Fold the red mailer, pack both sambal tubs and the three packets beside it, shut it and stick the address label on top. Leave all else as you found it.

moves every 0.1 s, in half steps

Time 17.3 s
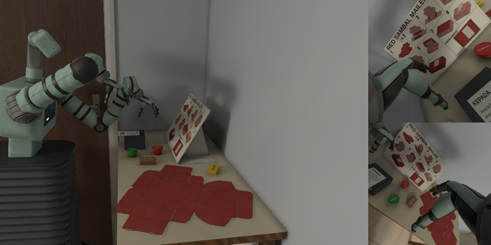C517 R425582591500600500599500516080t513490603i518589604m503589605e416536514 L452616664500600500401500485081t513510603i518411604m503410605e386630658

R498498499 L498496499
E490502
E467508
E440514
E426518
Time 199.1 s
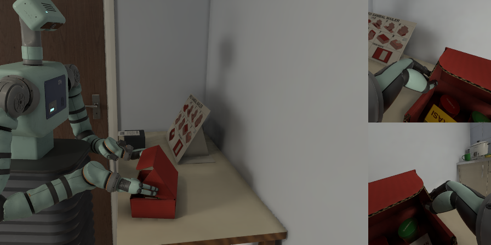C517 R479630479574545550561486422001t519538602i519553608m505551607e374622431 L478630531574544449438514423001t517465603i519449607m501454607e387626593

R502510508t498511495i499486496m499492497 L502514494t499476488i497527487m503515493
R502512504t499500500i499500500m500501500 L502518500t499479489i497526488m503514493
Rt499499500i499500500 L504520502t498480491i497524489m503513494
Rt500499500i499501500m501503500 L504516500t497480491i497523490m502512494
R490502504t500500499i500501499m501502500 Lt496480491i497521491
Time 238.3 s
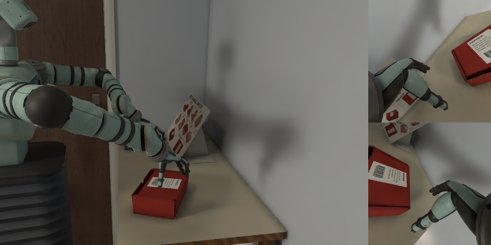C517 R496615472510599507575488565080t513490603i518588605m503589605e434541402 L470615551512599503402512483081t512511603i518413605m503411605e405557609

hold
hold
hold
hold
hold
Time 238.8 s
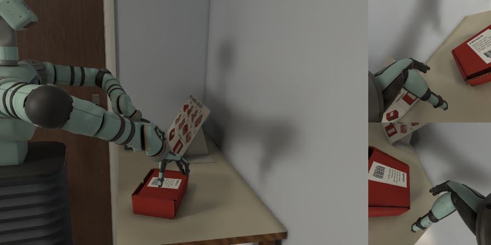C517 R496615473510599507575488565080t513490603i518588605m503589605e434541402 L470615551512599503402512483081t512511603i518413605m503411605e405557609

hold
hold
hold
hold
hold
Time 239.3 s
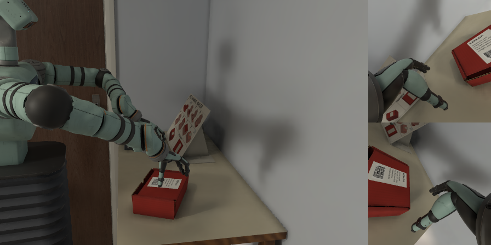C517 R496615473510599507575488565080t513490603i518588605m503589605e434541402 L470615551512599503402512483081t512511603i518413605m503411605e405557609

done
